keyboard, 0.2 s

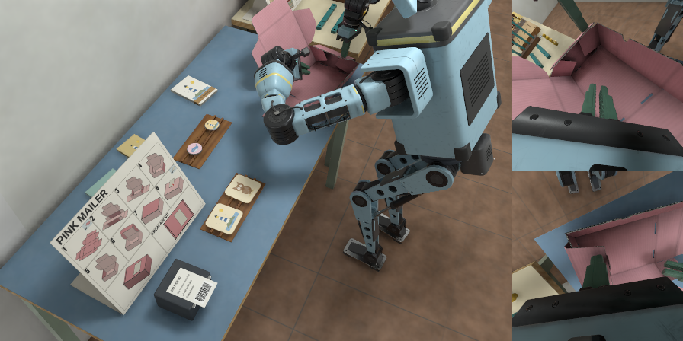R 338 1116 1515, -9 99 -11, -58 -14 -80, 0. L 188 1130 1433, 61 62 49, 9 57 -82, 8. Base. Camera 2041, 0 77 64, 100 0 0

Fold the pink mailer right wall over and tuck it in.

L> a12 r17 s1 k3 q4 l6 z4
